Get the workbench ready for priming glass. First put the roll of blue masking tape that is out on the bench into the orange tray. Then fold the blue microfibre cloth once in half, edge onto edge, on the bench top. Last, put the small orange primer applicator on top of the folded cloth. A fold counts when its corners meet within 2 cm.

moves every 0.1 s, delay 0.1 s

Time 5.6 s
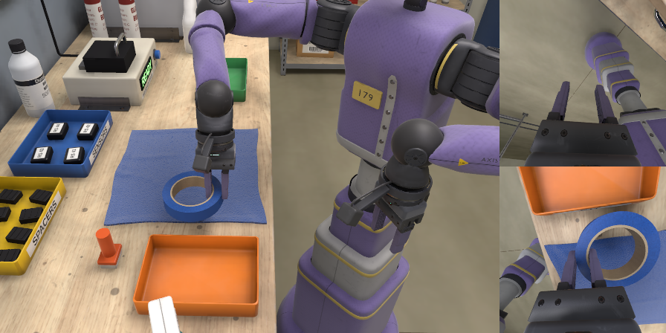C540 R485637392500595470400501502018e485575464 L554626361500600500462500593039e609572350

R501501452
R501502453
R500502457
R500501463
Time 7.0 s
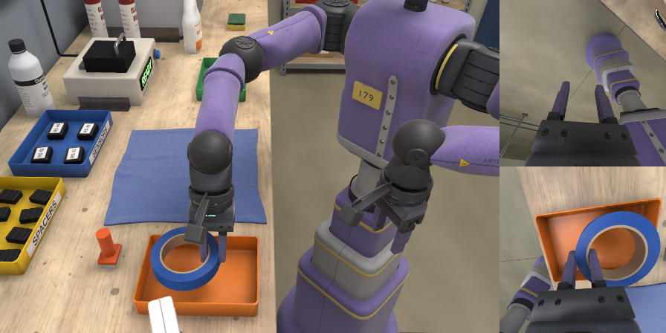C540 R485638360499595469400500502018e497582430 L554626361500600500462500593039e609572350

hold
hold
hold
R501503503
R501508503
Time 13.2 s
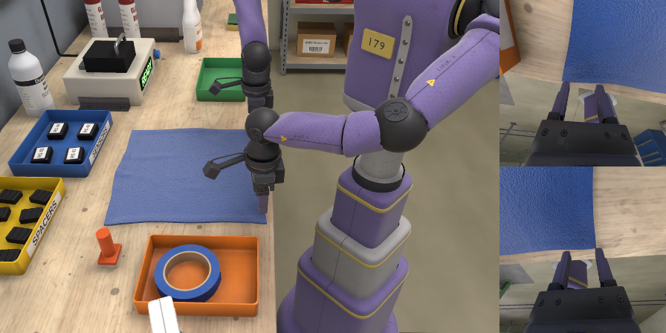C540 R504648469500600500499500600037e502562509 L506648403500600500490500600039e557587383

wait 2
R502499499
R502499498
R502499498500501500500
hold
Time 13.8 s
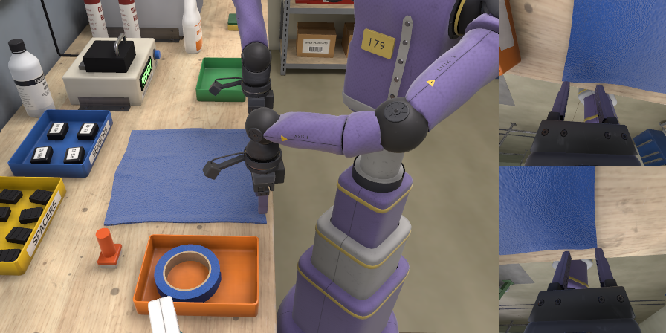C540 R504648468501600500499500600037e502563509 L506648403500600500490500600039e557587383

hold
R502506500500500501500 L503505499
R501512499 L503511498
R501511499 L503511499500501500500
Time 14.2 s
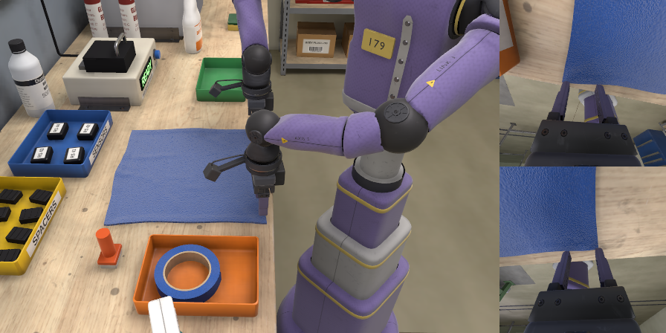C540 R504650468500600500499500600037e503564510 L506650403500600500490500600039e557587384

R502508499 L502508500
R502506500 L502505500
R502503500 L502502499500500500496
R502502500 L502501499
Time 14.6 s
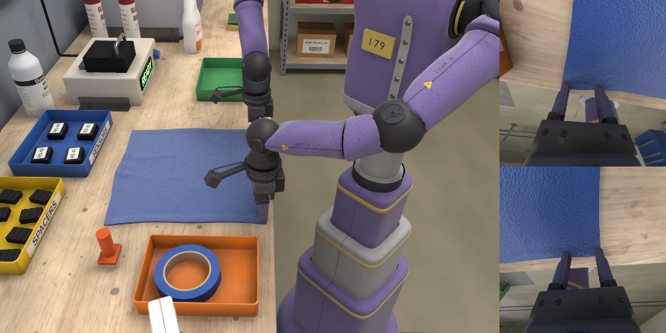C540 R504654468500600500499500600037e504569509 L506654402500600500491500600039e557589385

hold
hold
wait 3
L502502500500500500503
R501501500500500500490 L502502500500500500490
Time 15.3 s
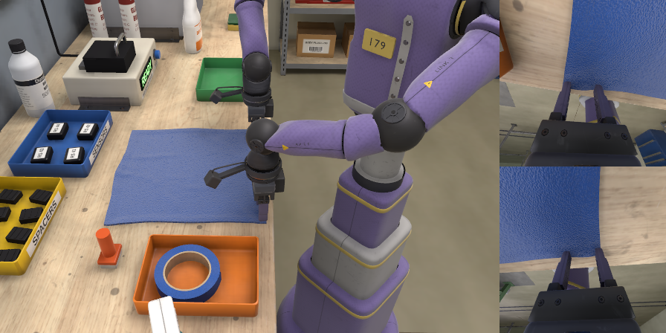C540 R504654468500600500499500600037e504569509 L506654402500600500491500600035e557589386

R501502498500500500490 L502501501500500500490
R502502497500500500490 L502501502500500500490
R502502498501500500490 L502502503500500500490
R501502497500500500490 L502502503499499500490
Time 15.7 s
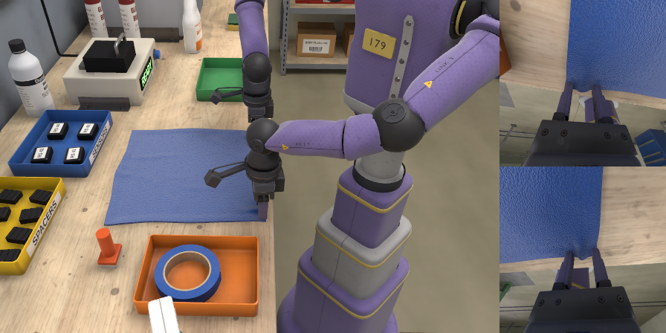C540 R504654467500600500499500600028e504570509 L506654403500600500491500600028e557589386

R501502498500501500491 L502501503499499500490
R502502498 L502502503500500500490
R502502498500500500495 L502502502500500500491
R502502497500500500495 L502502502500500500491
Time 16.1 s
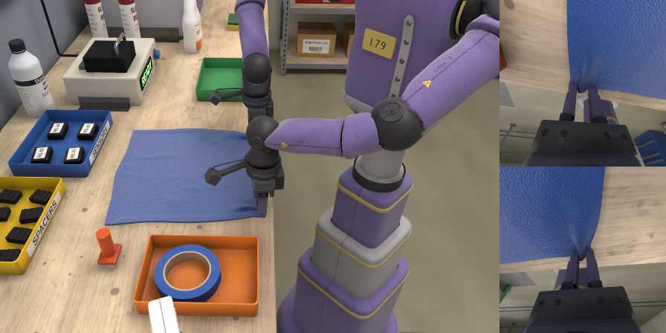C540 R504654466500600500500500600011e504571509 L506654404500600500491500600017e557589387

R501502497 L502502502500500500495
R501502497
hold
hold
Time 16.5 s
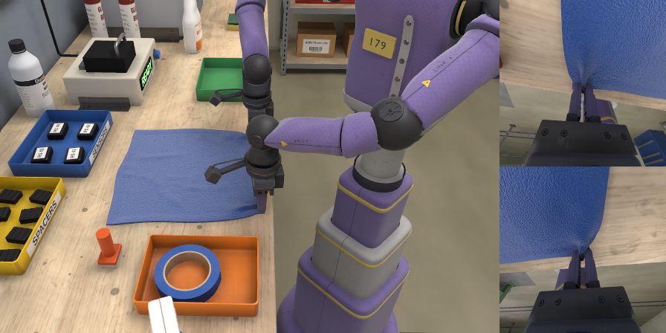C540 R504654464500600500500500600006e504572509 L506654405500600500491500600005e557589387

L502502500
L502502500500500500490
hold
hold
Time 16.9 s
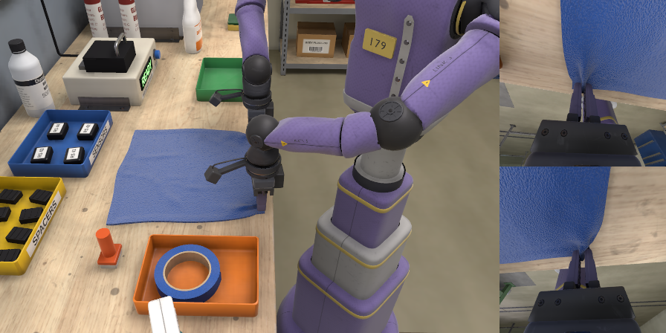C540 R504654464500600500500500600006e504572509 L506654406499600500491500600004e557589387

R501499500
hold
R501501500500500500490
hold
hold
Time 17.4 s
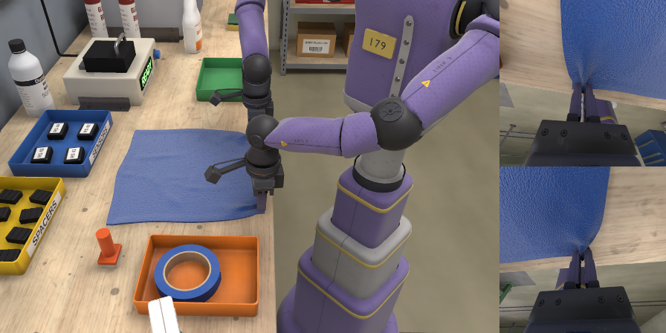C540 R504653464500600500500500600004e504572509 L506654406500600500491500600004e557589387

hold
R501501500500500500497
R501501500500500500509
hold
R502502500500500501490
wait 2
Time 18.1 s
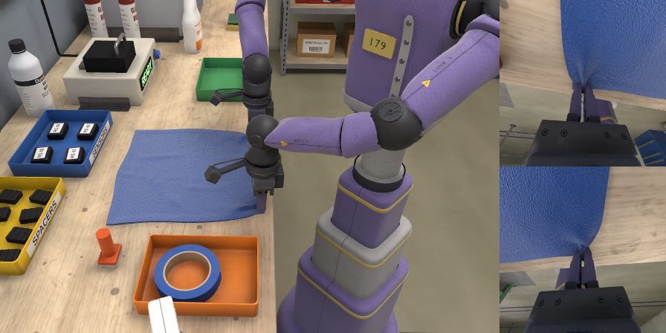C540 R504653464499600500500500600004e504572509 L506654406500600500491500600004e557589387

hold
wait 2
R502498500 L502496500
R502492500500499499500 L503489500500501499500
R502480501500497498500 L503477500500502499500
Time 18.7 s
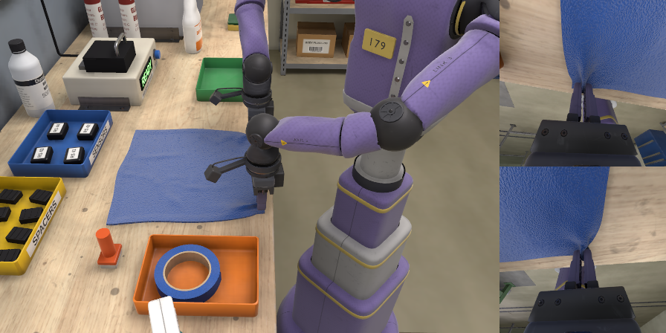C540 R504652464500600500500500600004e504571509 L506653406500600500492500600004e557589387

R501467502500496498500 L504465500500502500500
R499458502501495495500 L507457500500500500500
R498454501501494492500 L509452501500497499500
R497452501501494491500 L509451501500495499500
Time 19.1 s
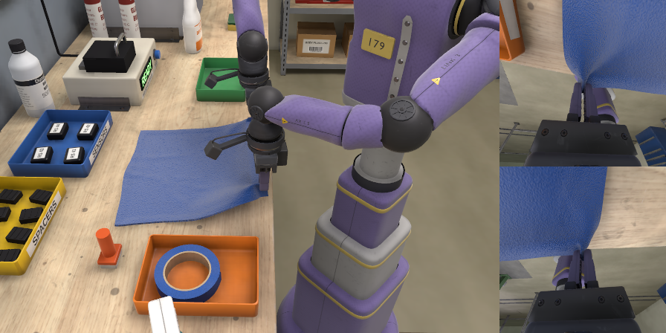C540 R503637465506600500493500600004e501558509 L508637406500600500493500600004e557584381

R496451501501494491500 L508451501500494500500
R497450501501495492500 L507450501500495500500e495477492
R498450501501496493500 L507450501500496500500e493470492
R499450501501497495500 L506450501500496499500e492462493
